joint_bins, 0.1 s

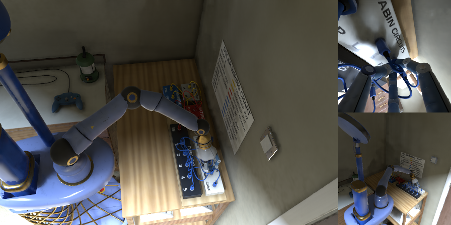R joints -36 70 -58 75 -144 -45 -136, 678 -62 854, 21 -44 -87, 49 -72 49, 2, tips 0 -3 142, 12 3 144, -12 3 145. Torso joints 527. Base. Camera 350 -536 2098, 12 55 -83, 99 -15 4

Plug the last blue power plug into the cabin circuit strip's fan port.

127 127 127 128 128 127 128 0 128 128 128 128 128 128 128 128 128 128 128 128 128
